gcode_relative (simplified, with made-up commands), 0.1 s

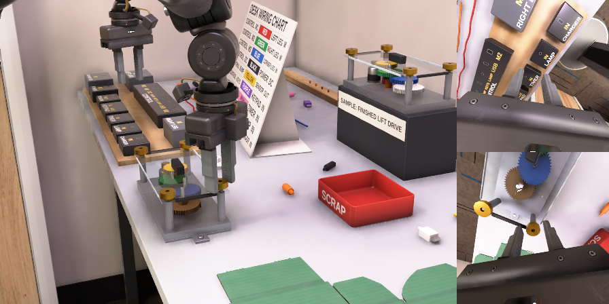R 494 -335 889, 0 -1 -100, 77 64 -1, 39. L 434 192 953, 0 0 -100, -94 -33 0, 35. Base. Camera 251 -1207 1272, 27 90 -35, 95 -30 -3

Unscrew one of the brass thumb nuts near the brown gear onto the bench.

T1 G91 G1 X0.0 Y0.0 Z0.0 A0.0 B0.0 C0.0 S34.6
